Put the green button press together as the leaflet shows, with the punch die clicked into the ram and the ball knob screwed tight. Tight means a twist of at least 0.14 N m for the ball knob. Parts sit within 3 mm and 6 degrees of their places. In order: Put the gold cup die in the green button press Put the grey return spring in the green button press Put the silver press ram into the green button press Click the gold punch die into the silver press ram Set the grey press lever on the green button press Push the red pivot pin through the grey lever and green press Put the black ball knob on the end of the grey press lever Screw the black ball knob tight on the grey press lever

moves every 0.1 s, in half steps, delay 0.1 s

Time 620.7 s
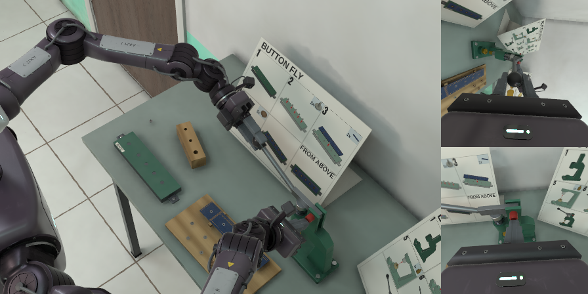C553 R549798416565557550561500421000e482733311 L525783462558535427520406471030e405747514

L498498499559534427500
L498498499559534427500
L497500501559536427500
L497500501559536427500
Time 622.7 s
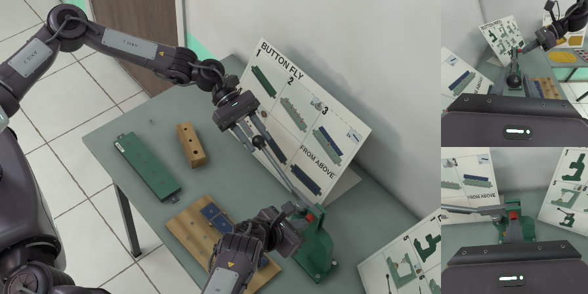C553 R549798416565557550561500421000e482733311 L525783461558535426421502439038e408735512

L497500501441464573500
L497498501441466573500
L497498501441466573500
L497498501441464573500
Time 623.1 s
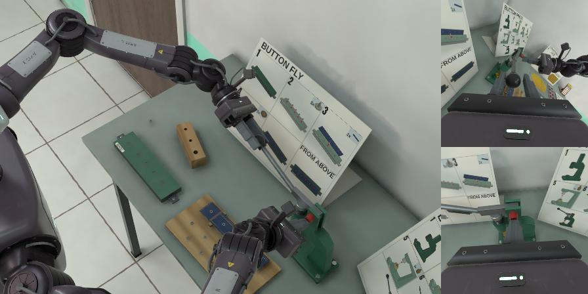C553 R549798416565557550561500421000e482733311 L525783461558535426456437436038e406740513

L497498501441464573500
L497498501441464573500e504522500
L497500501441464573500
L498500499441466573500
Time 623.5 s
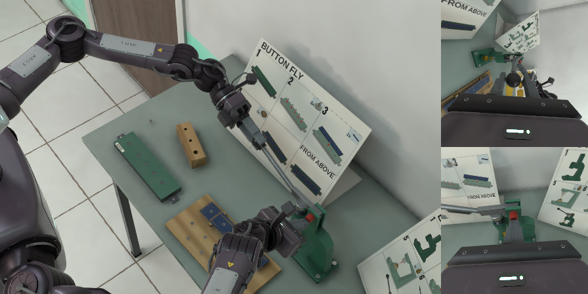C553 R549798416565557550561500421000e482733311 L525783462558535427517407469038e405745514

L497498501441466573500
L497498501441464573500
L497498501441464573500
L497498501441466573500
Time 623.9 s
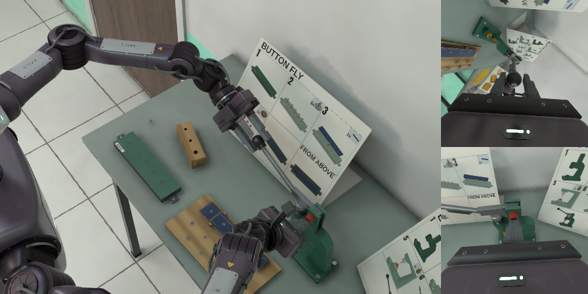C553 R549798416565557550561500421000e482733311 L525783462559535427567429520038e405751514

L498498499441466573500e509518489
L497500498441464573500
L497500501441464573500
L497500501441466573500
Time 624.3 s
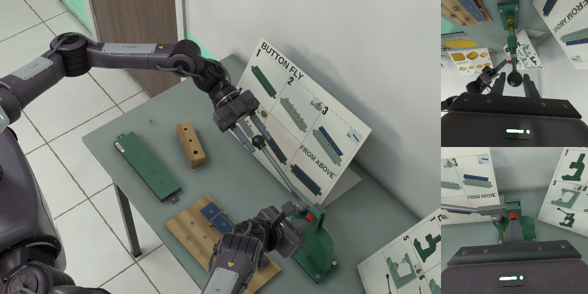C553 R549798416565557550561500421000e482733311 L525783461559535427580490560038e406757512

L497498501443468569487
L496498500455472557500
L496500500468480542500
L497498498482490520500
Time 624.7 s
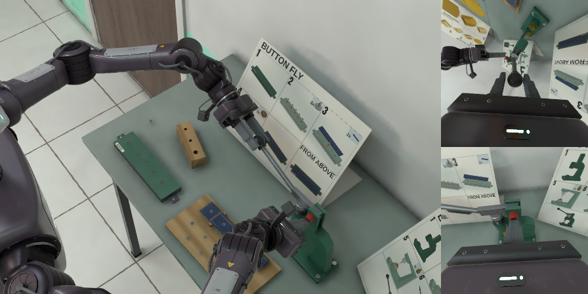C553 R549798416565557550561500421000e482733311 L525783462558536427555549568038e407762510

L497498501
L497498501500500500500
hold
L497498501500500500495
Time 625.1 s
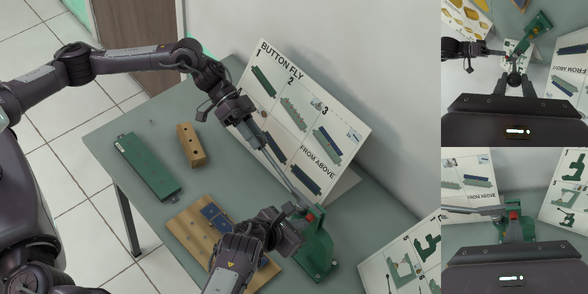C553 R549798416565557550561500421000e482733311 L525784461558536427550555567030e408763510

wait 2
L497498501514508483500
L497498501529518464500
L497498501544526445500e498476508
L497498501556534428500
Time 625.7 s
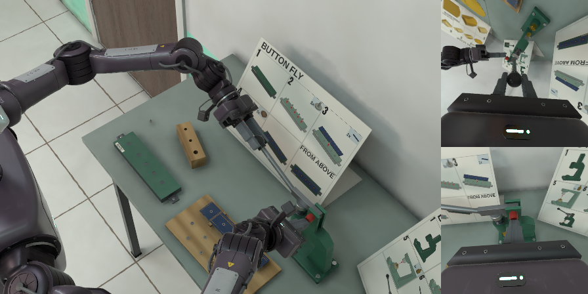C553 R549798416565557550561500421000e482733311 L525783461558536427565534568030e407760511

L497498501561536422500
L497498501564536421500
L497498501564538421500
L499498502562538420500
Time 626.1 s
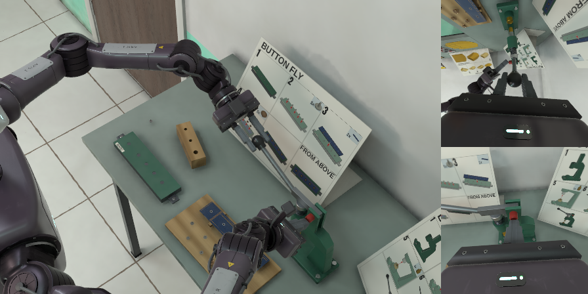C553 R549798416565557550561500421000e482733311 L525783461558535427580461545030e406754513

L499498502562536420500
L497498501562536420500e500466504
L497498501562536420500
L497498501560536424500
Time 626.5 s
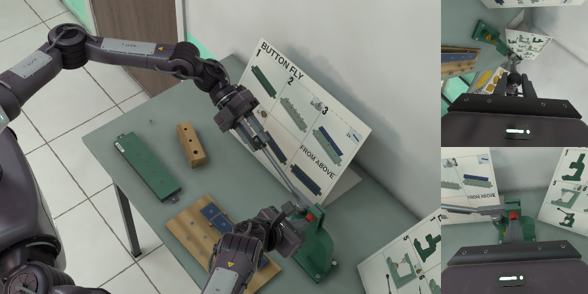C553 R549798416565557550561500421000e482733311 L525783461558535427552415500030e405749514

L497498501550530439500
L498498499538522452500
L498498499532520458500
L498498499532520458500
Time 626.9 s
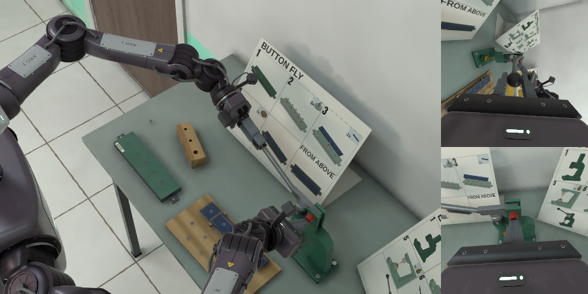C553 R549798416565557550561500421000e482733311 L525783461558535427504409459030e405744514

L497498501533520457500
L497498501533520457500
L497498501533520457500
L497498501535520458500
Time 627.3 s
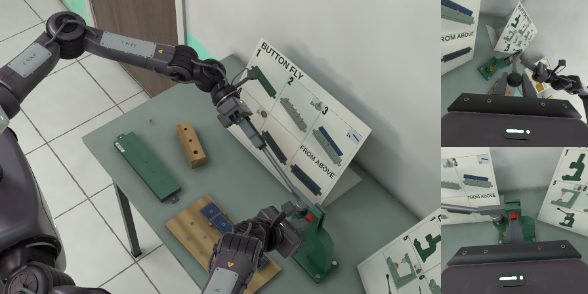C553 R549798416565557550561500421000e482733311 L525784461558535426469426441030e406742514

L497500501535520458500
L497500501536520456500
L497500501536520456500
L499500502535522458500
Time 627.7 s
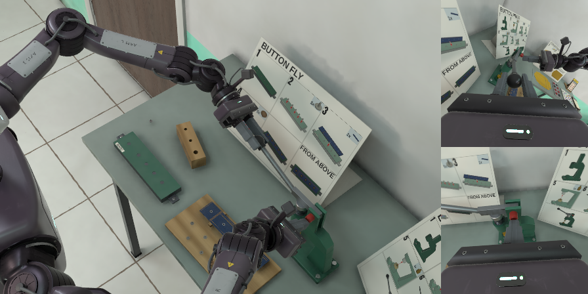C553 R549798416565557550561500421000e482733311 L525783461558535427441457432031e406738513

L499500502535522458500
L499500502536520456500
L497500501534520455500
L497500501533520457500
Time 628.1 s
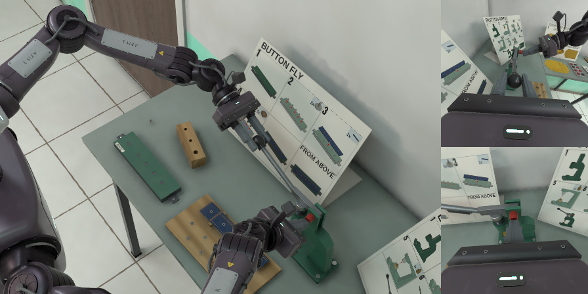C553 R549798416565557550561500421000e482733311 L525783461558535427423496437031e407735512

L497498501535522458500
L497498501534520459500e513484489
L497498501522512473500
L497498501
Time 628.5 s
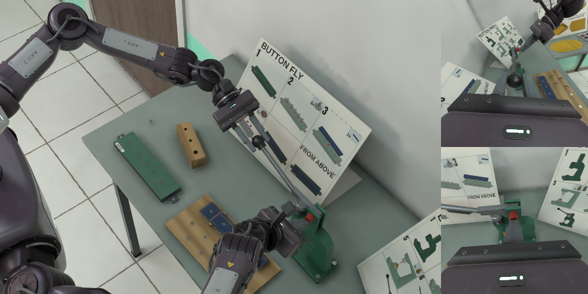C553 R549798416565557550561500421000e482733311 L525783461558535427419534453031e408732511

hold
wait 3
L498500503
hold
hold
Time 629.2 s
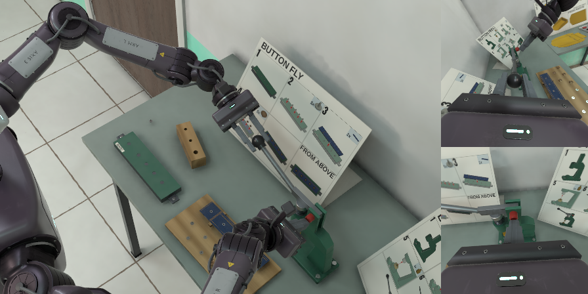C553 R549798416565557550561500421000e482733311 L525783461558535427419539455031e409732511

hold
L496500503500500500500
L496500503496498503500
L497498501494496506500
L497498501496496507515
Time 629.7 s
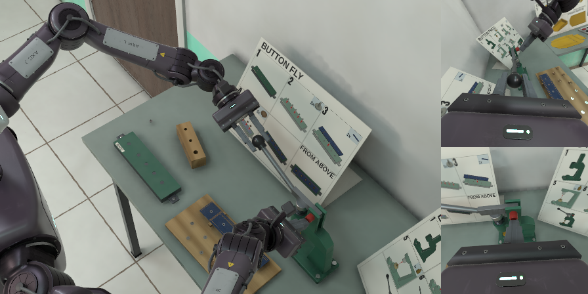C553 R549798416565557550561500421000e482733311 L525784461558535426419536454031e409732511

L497498501498498503514
hold
hold
hold
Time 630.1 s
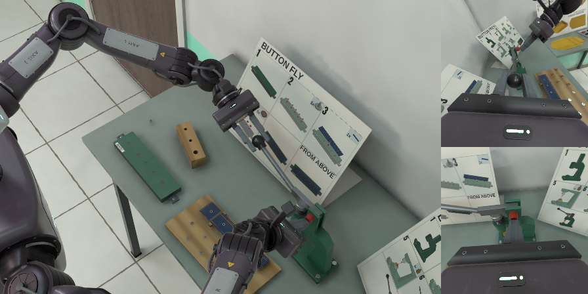C553 R549798416565557550561500421000e482733311 L525784462558535426419534452032e409732511

hold
L496498503
R494496499 L492496507
R486494492 L488492514
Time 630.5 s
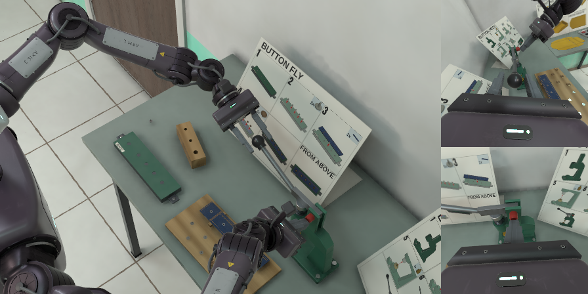C553 R549798416565557550561500421000e482733311 L525783462558535427419534452045e409732511

R469482478 L475484529
R455470466 L461476542
R448460462 L451470551
R451460464 L453472552
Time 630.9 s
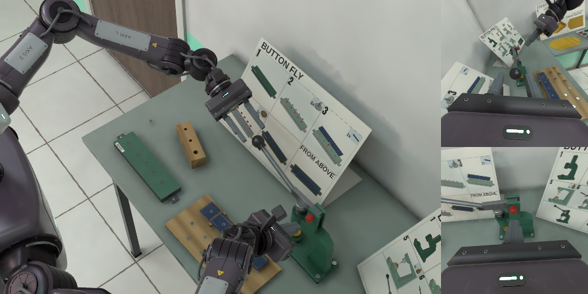C553 R542794411565557550561500421000e478734305 L519780469558535427419534452045e403730514

R470472476 L467480539e472502514
R485488490 L484492521e487508507
L496498507
R498498499
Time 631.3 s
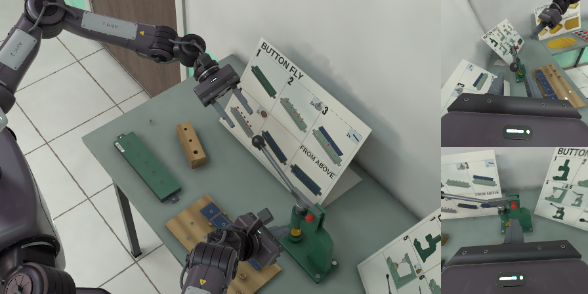C553 R536789406565557550561500421000e472736298 L514777476558535427419534452045e395729517

hold
hold
hold
hold
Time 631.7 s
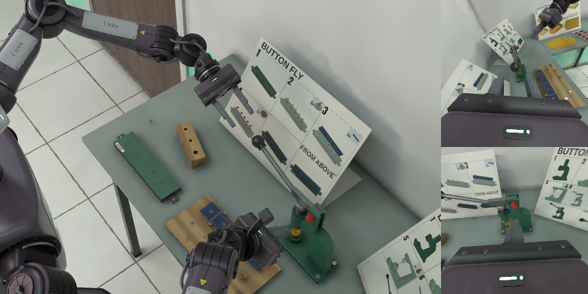C553 R536788406565557550561500421000e472736298 L514776476558535426419534452045e395729517

hold
hold
R498500499
R498500499 L497498498
hold
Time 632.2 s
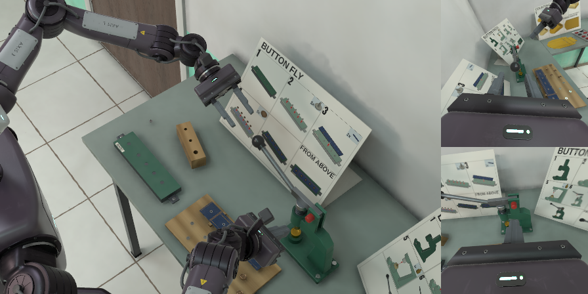C553 R537789406565557550561500421000e472736298 L514776476558535426419534452045e395729517

hold
hold
R497498501500500500540
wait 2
R498498499
hold
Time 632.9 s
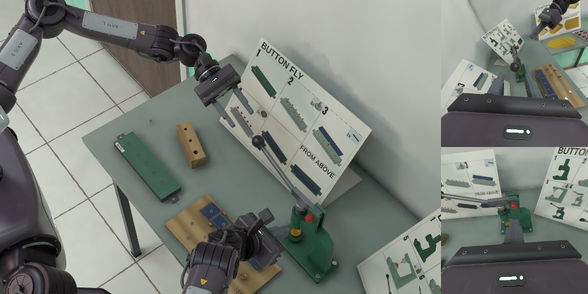C553 R537789406565557550561500421003e472736298 L514776476558535426419534452045e395729517

hold
hold
hold
hold
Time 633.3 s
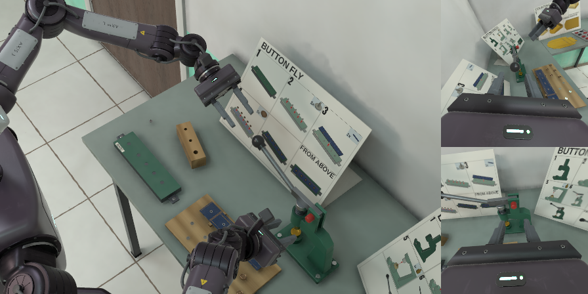C553 R537789406565557550561500421040e472736298 L514776476558535426419534452045e395729517

hold
hold
hold
hold
